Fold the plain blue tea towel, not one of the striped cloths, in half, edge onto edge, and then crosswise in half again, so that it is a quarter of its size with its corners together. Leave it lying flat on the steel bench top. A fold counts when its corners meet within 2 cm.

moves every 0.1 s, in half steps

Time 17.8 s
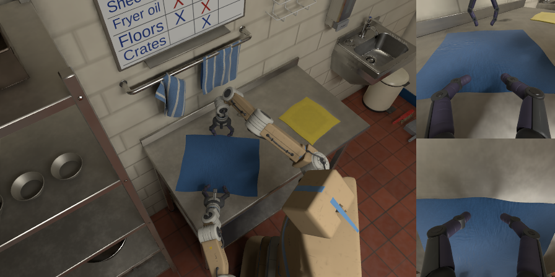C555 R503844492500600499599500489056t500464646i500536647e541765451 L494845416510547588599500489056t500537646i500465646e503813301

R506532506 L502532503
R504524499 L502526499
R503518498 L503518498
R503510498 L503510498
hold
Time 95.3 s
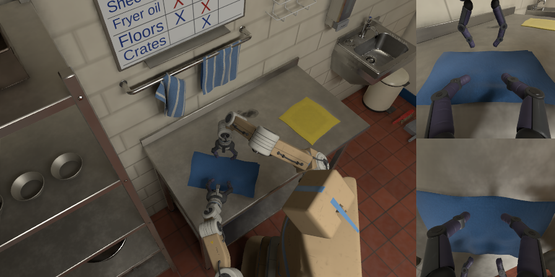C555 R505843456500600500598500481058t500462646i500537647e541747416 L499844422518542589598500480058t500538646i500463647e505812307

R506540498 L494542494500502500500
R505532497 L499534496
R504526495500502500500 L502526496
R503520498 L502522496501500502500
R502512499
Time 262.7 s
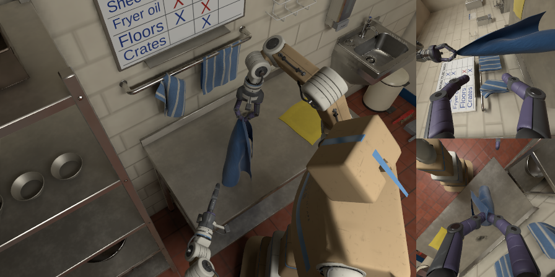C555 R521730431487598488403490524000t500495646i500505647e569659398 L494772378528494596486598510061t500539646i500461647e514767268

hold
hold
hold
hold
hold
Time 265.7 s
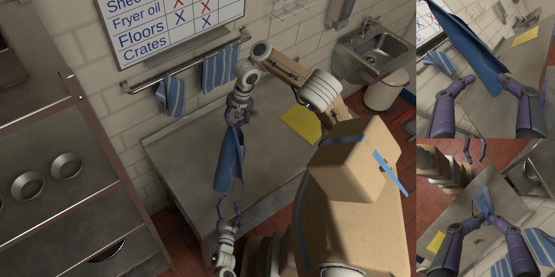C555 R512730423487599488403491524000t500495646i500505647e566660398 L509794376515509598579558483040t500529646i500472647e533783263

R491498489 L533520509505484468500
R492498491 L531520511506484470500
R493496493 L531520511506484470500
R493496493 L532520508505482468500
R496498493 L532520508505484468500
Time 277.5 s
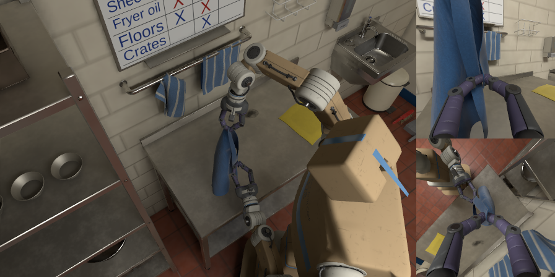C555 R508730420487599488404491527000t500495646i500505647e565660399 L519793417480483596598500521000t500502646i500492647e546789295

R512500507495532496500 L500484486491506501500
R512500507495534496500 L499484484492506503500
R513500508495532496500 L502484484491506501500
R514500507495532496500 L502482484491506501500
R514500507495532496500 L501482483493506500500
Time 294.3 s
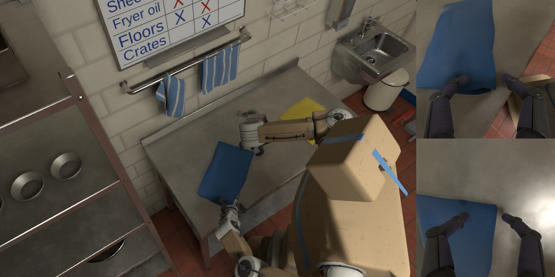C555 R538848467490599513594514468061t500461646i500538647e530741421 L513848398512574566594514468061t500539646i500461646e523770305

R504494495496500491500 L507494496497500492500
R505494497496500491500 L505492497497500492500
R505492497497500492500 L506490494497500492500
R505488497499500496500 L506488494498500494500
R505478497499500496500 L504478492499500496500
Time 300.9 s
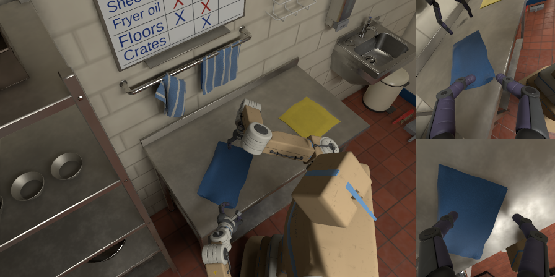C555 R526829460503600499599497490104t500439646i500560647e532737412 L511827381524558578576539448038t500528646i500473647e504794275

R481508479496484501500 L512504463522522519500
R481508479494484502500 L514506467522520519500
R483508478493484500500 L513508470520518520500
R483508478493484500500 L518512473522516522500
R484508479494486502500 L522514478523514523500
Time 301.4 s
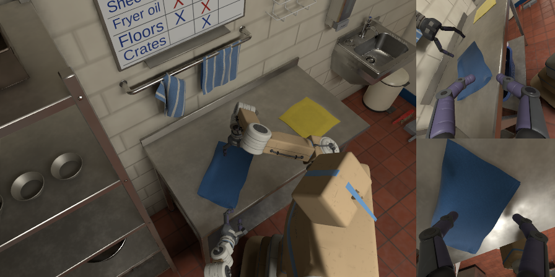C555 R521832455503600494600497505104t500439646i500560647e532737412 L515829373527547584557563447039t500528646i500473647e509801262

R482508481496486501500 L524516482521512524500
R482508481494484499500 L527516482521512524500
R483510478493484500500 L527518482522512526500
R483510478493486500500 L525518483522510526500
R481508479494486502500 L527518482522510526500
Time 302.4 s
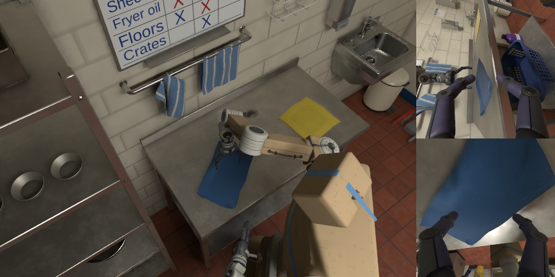C555 R510837444507598484594499533104t500439646i500560647e530742414 L528839364530524593509596473039t500528646i500473647e524812247

R482508481494484499500 L525516483521510524500
R485508481493486500500 L524514486520510523500
R489506488496492501500 L516510492513508516500
hold
hold
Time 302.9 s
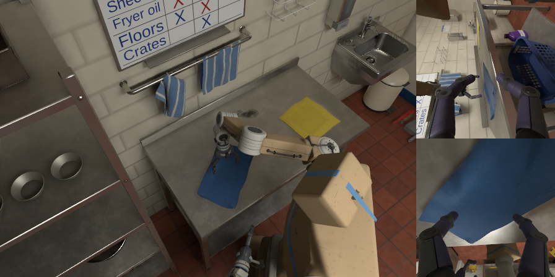C555 R507839441509598481591499541104t500439646i500560647e530745416 L531842362532517593495599484039t500528646i500473647e527814245

R504496499
hold
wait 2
R503498501
R502498503 L502498503
hold
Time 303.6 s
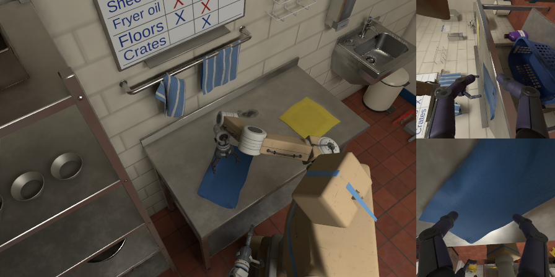C555 R507839441509598481591500540104t500439646i500560647e530745416 L531842362533517593495599484039t500528646i500473647e527814245

hold
hold
R504520499
R505540497498498501500
R505544497
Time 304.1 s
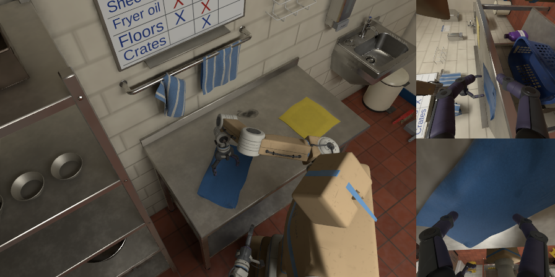C555 R507845441509598481591500541104t500439646i500560647e529748416 L531842362533517593495599484039t500528646i500473647e527814245

R504536499
R503528501
R502520499
R502510499
hold
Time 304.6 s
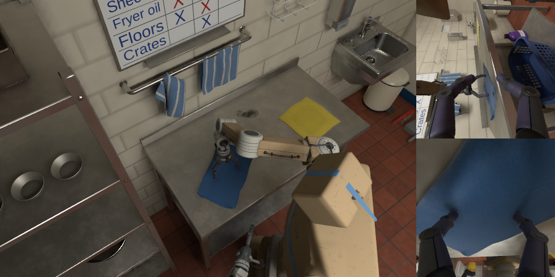C555 R507851441509598481591500541105t500439646i500560647e528753417 L531842362533517593495599484039t500528646i500473647e527814245

hold
Ri500499500
hold
R503502501
R504504499500502500500
R507504496497512499500
R508504490494522499500
R508504487494528499500
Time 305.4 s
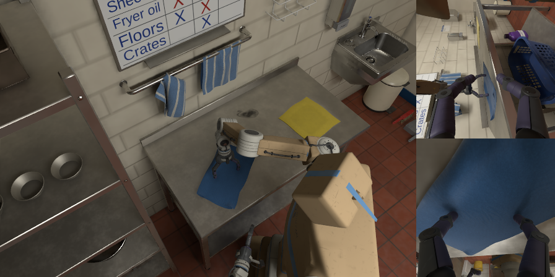C555 R507851439507597478595500532106t500439646i500561646e528752418 L531842362533517593495599484039t500528646i500473647e527814245

R507504486494530499500i500498501
R507504486492530498500
R507504486492530498500e503492515
R510504486493530500500i500497501
R510504486493530500500
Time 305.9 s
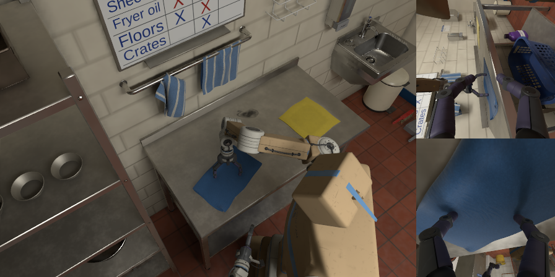C555 R509851436501596471600500506106t500439646i500561646e529750420 L531842362533517593495599484039t500528646i500473647e527815245

R509504484493530500500i500496502
R509504484493530500500
R509504484494530502500
R509504484492530503500t500502500
R509504484492530503500
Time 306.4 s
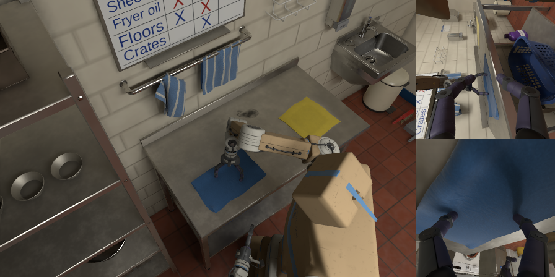C555 R510851432493594466598500480105t500439646i500561647e529748420 L531842362533517593495599484039t500528646i500473647e527814245

R507504486492530503500
R508504483493530504500
R509504484493530504500i500496501
R509504484493530504500t500501501
R508504483493530504500
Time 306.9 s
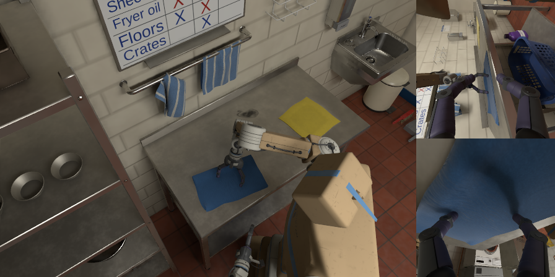C555 R511851429482591463589500455104t500439646i500560647e530746421 L531842362533517593495599484039t500528646i500473647e527815245

R508504483496530505500
R509504484496530505500e495514482
R509504484496528505500e496516486
R508504483494528506500
R508504483494530506500i500498500
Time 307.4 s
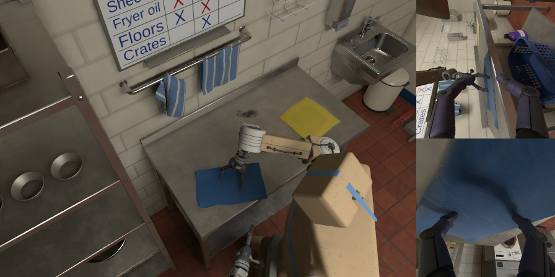C555 R512851425469589465575500434103t500439646i500559647e529746418 L531842362533517593495599484039t500528646i500473647e527814245

R509504482496532505500t500502500i500499500
R511504483496530505500
R509504484496526505500
R505504489498518504500i500500501
R504504495i500501501
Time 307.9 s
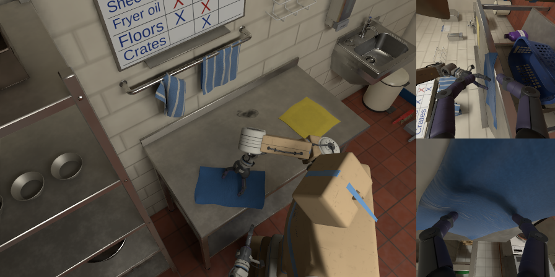C555 R513851422460586470559500419103t500440646i500559647e529746417 L531842362533517593495599484039t500528646i500473647e527814245

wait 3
Ri500501500
Rt500501500
R505496497
R507480500502498499500
R512466504503494501500
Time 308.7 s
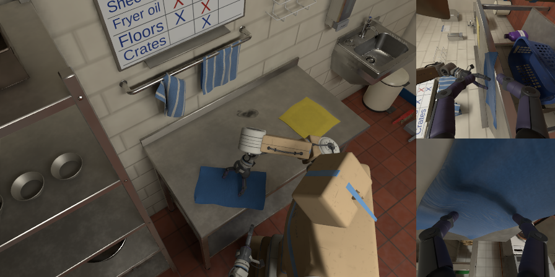C555 R513850422460587470560500420103t500440646i500560647e530745416 L531842362533517593495599484039t500528646i500473647e527815245

R523460509501486502500t500499500
R534464516502478499500
R545468521501472497500
R552472523501468497500
R557476525503464498500
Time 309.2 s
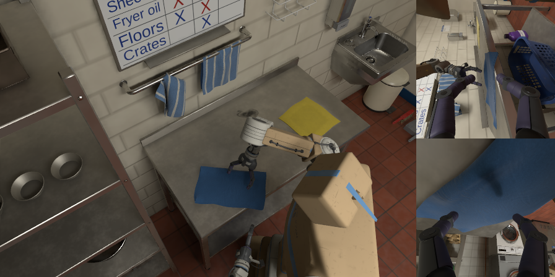C555 R523841426468587464575500434104t500440646i500560647e533738423 L531842362533517593495599484039t500528646i500473647e527814245

R557480525503462498500
R558486522503462498500
R559490523503462498500
R556494523505462497500
R555496521505464497500
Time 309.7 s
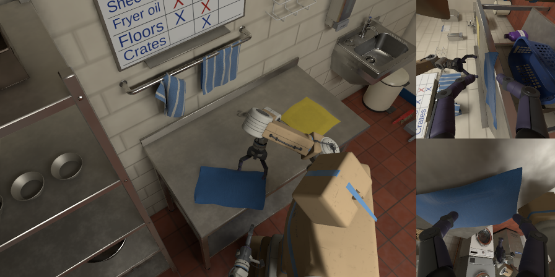C555 R538838432483589459593501463104t500440646i500560647e535736430 L531842362533517593495599484039t500528646i500473647e527814245

R555496521503464498500
R545498518503470498500e503500512
R525498509502484499500
hold
hold
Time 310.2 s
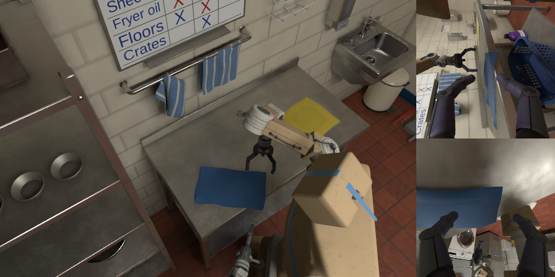C555 R547838435492590458598501483104t500440646i500560647e535736432 L531842362533517593495599484039t500528646i500473647e527815245

R502498499
R502500499502498499500t500511500i500490500 L506502506502496499500t500501500i500498500
R503502501t500512500i500489500 L515510516504492499500
R503502501500498500500t500510500i500489500 L524518525507488500500
R503504501500498500500t500505500i500489500 L527520530507486500500
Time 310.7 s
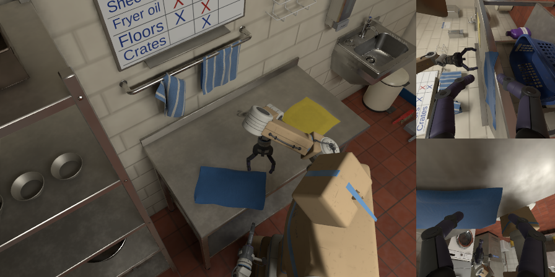C555 R547838435493591458599500484083t500451646i500550647e535736432 L534844366528514595496599486041t500529646i500471647e530818247

R503504501500496500500t500503500i500489500 L527522530507484500500
R503504501t500504500i500489500 L526520528509484499500e533530517
R502502499500498500500t500507500i500495500 L528520527509484499500e535528520
R502502499500498500500t500508500i500495500 L528520527507486500500e539530522
R503504501500496500500t500509500i500496500 L526520528507486500500e543530524
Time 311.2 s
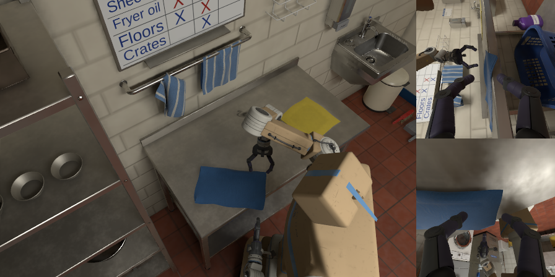C555 R547840436494591458599500486063t500459646i500538647e534738432 L540850374515507599498600493042t500529646i500471647e540827251

R503504501t500505499i500489498 L526522528508484497500e542530527
R502504499502498499500t500503500i500498500 L526520528508484497500e543526529
R502504499502496499500t500507499i500490498 L526520528507486500500e544524531
R502502499t500501500i500503500 L520516523506488501500
R503502501 L511508509
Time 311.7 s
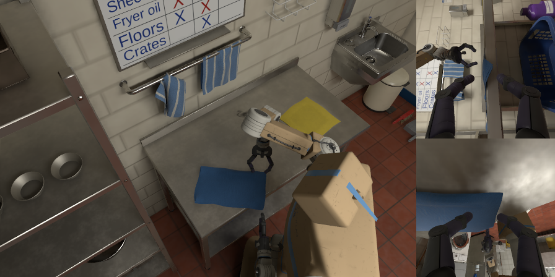C555 R547842436496591458599499489045t500468645i500529646e534739432 L546855381502500600500600500042t500529646i500471647e551833259

R503502501501498502500i500505501
R502502499500496500500
R502502499
L502498499
hold
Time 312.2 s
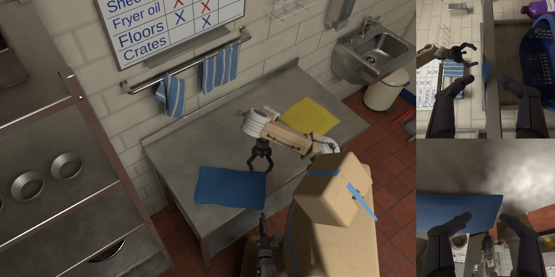C555 R547843436497591458600499491052t500465646i500534647e533741433 L546856382502500600500600500042t500529646i500471647e552833259

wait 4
R502498496 L501496497
hold
R501496497
hold
hold
R502500496t500504500i500495500 L501500516
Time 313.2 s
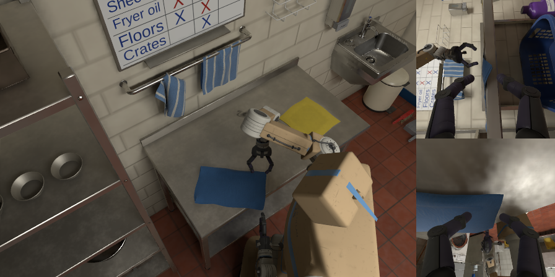C555 R547843436497591458600499491052t500465646i500534647e533740432 L546856381502500600500600500042t500529646i500471647e552833259

R502502496 L499500534
R502504496501498502500t500501500i500499500 L500498543
R501504497t500506499i500491498 L500498540
R502504496t500500501i500499500 L502498535
R502502496t500505499i500491498 L501496531
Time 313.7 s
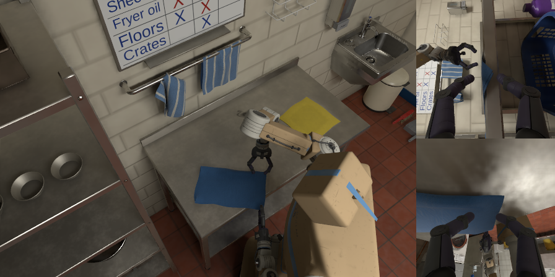C555 R547844436497591458600500492039t500471645i500526646e533742432 L546856392502500600500600500042t500529646i500471647e552835268

R502502496t500499501i500502501 L502494528
R501502494498500501500i500503501 L501494523
L502496513
hold
hold
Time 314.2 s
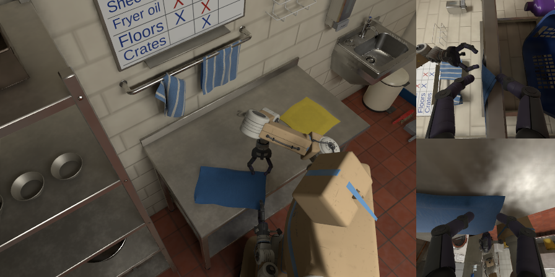C555 R547845435497591458600500492042t500470646i500529647e533743433 L546855397502500600500600500042t500529646i500471647e552836273

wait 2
R502500499 Lt500496500i500506500
R504504499503502501500
R503506498 Lt500496501i500506500
R503506498 Lt500496501i500506500
R502506499 L501496497t500495500i500506500
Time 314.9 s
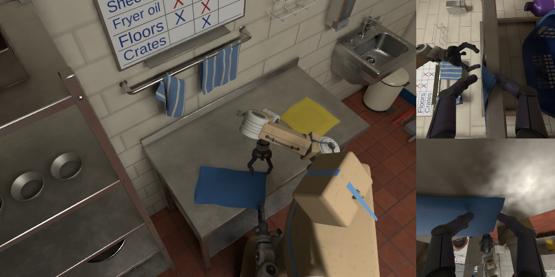C555 R548847435496591459600500491042t500470646i500529647e532744433 L546855397502500600500600500030t500524647i500478647e552836273

R502506499 Lt500494500i500506500
R501506497 L502496499t500494500i500506500
R501506497 L502496499t500494500i500506500
R501506497 Lt500494500i500506500
R502504499 L501496497t500494500i500506500
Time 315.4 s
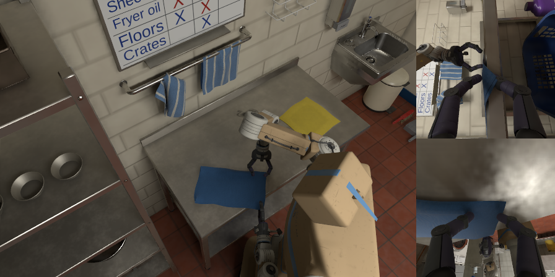C555 R547849435496591459600500491042t500470646i500529647e532746433 L546855397502500600500600500012t500515646i500486647e551836273

R503504498 Lt500494500i500506500
R503504498 Lt500494500i500506500
R501504497 L503496498t500494500i500506500
R501502497500500500500 Lt500494499i500507499
R502504499 Lt500492499i500509499
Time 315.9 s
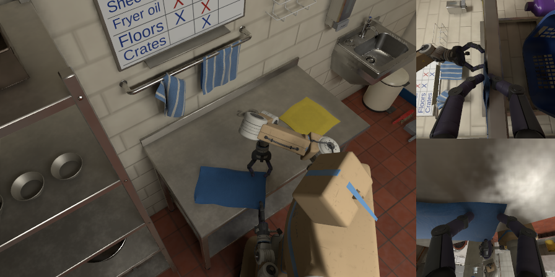C555 R548850435496591459600500491043t500470646i500529647e532747434 L546855397502500600500600500002t500509648i500491649e551836273

R502506499 Lt500492496i500512495
Lt500480490i500528485
R502508499 Lt500471482i500541472
Rt500501500 L500498500t500468480i500544468
hold
hold
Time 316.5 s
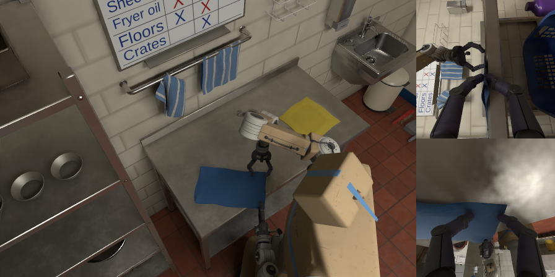C555 R547851435496591458600500491043t500470646i500529646e532748434 L546854397502500600500600500000t500507647i500491649e551835273

hold
Ri500499501
hold
Rt500505500i500496501
R499506498 L502496499
R497506499t500505500 L502492499
R496506498t500505500i500496500 L502492499
R496506498t500505500i500496500 L502492499
R494506499t500505500 L500490500
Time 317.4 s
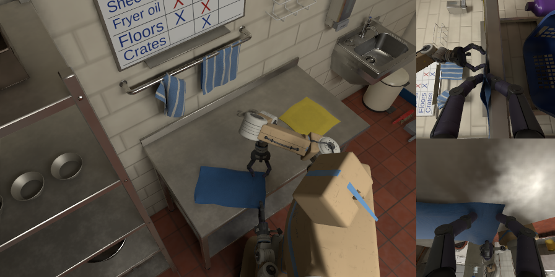C555 R546851435496591458600500491033t500477646i500527646e532748434 L546853397502500600500600500000t500507647i500491649e551835273

R494506499t500505500i500501500 L499490498
R494506499t500505500 L499490498
R497506499t500505500 L500490500
R497506499t500505500i500501500 L498490501
R497506499t500505500 L497490502
